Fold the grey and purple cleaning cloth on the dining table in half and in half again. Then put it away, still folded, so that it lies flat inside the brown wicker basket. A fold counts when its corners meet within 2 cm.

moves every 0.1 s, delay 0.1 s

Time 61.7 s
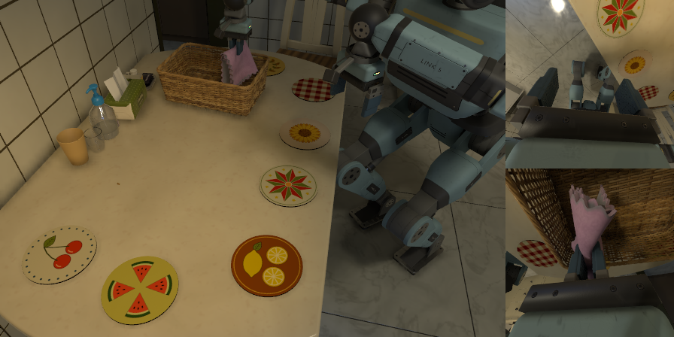C543 R489663569500600500406500534011e532621659 L559629442500600500448500585094e641606390

R474535509
R470531510
R468529511
R467528512
R467528511
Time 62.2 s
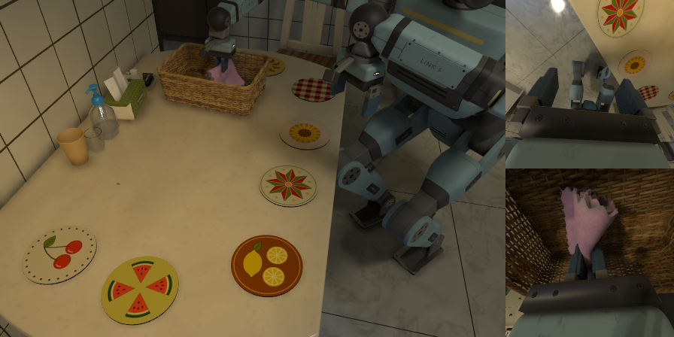C543 R473681575500600500406500534011e530626657 L559629442500600500448500585094e641606390

R468528511e494505490
R469527511e493504488
R473522509
R479517507
R488509503
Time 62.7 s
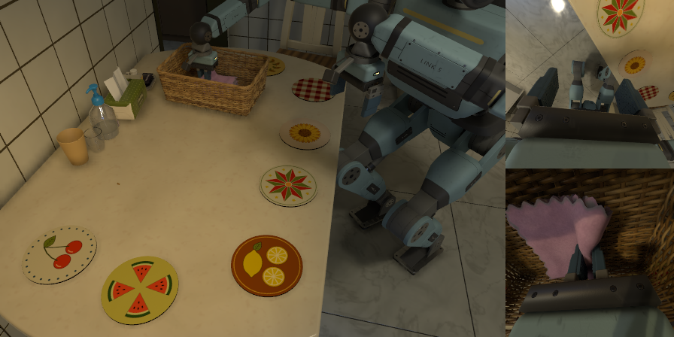C543 R457695581500600500406500534011e526630651 L558629442500600500448500585094e641606390

hold
R500499500
hold
hold
R500500500500500500540
R500500500500500500540
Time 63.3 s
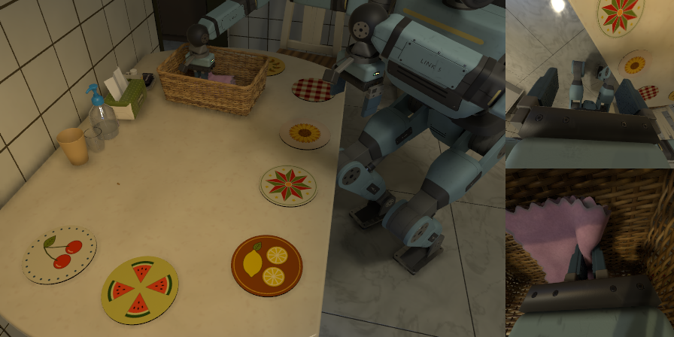C543 R455696581500600500406500534011e526631650 L559629442500600500448500585094e641606390

R500500500500500500540
R500500500500500500525
hold
hold
hold
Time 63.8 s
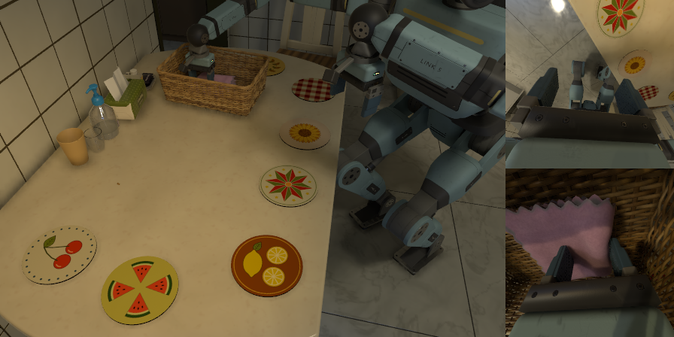C543 R455696581500600500406500534060e526631650 L559629442500600500448500585094e641606390

hold
R500496500
R499482500
R499466500
R500454499
R504450496
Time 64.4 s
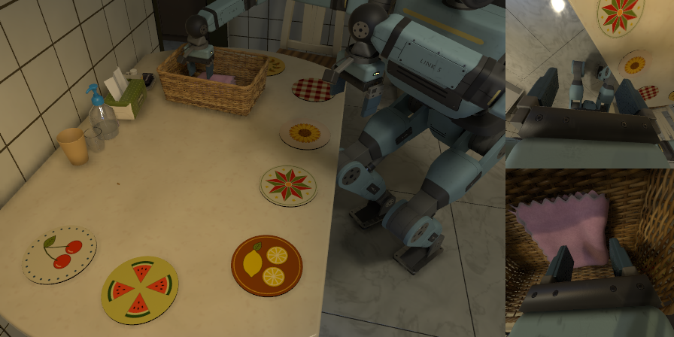C543 R455686581500600500406500534060e526629651 L559629442500600500448500585094e641606390

R511451490
R519455484e502485501
R527463478e501485499
R533471474e501488499
R537477471
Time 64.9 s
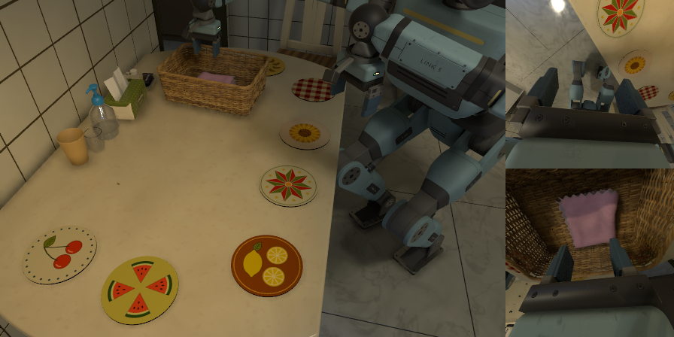C543 R465662573499600500406499534060e527621651 L559629442500600500448500585094e641606390

R536481472
R531484475
R524488481
R513494490
hold
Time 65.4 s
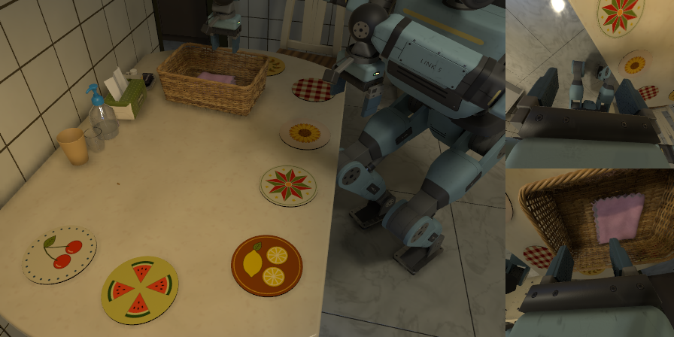C543 R481653560499600500406499534060e526617649 L559629442500600500448500585094e641606390

hold
hold
hold
hold
hold
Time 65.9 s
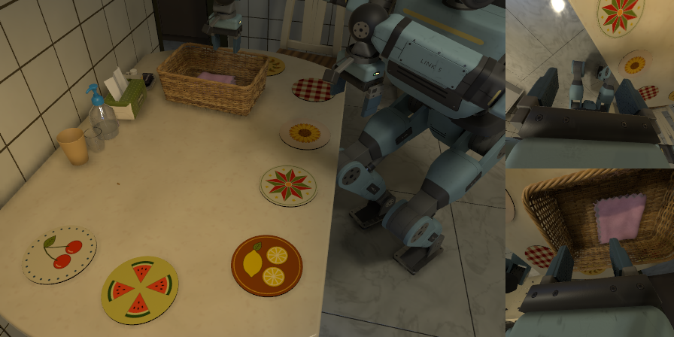C543 R481653560500600500406500534060e526617649 L559629442500600500448500585094e641606390

hold
hold
hold
hold
hold
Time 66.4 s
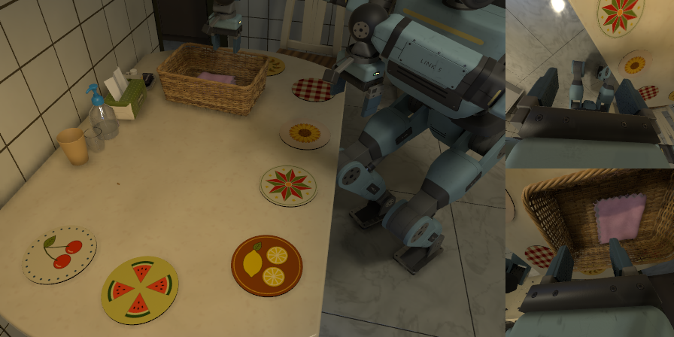C543 R481653560500600500406500534060e526617649 L559629442500600500448500585094e641606390

done
